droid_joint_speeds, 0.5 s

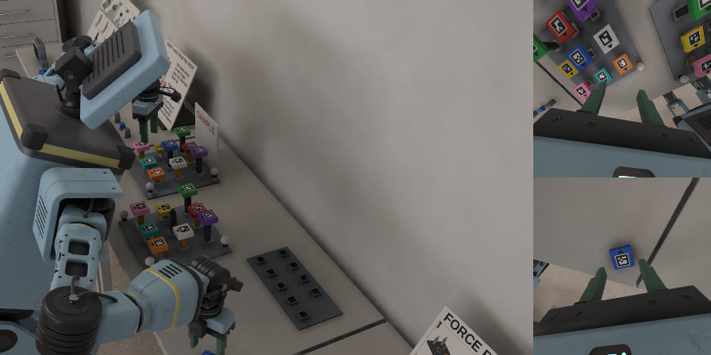R joints 101 116 -90 137 84 -76 -10, 239 -480 58, 0 0 -100, 54 -84 0, 57. L joints 128 59 -84 132 -75 98 28, 369 241 193, 0 0 -100, -71 -71 0, 54. Torso joints 402. Base. Camera -141 -1319 1114, 43 72 -55, 88 -48 6

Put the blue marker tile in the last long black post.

[-0.03, -0.11, -0.23, -0.07, -0.18, 0.15, 0.07, 0.48, -0.02, 0.00, -0.01, 0.00, -0.02, -0.01, 0.00, 0.51, 0.005, 0.000, 0.000, 0.000]
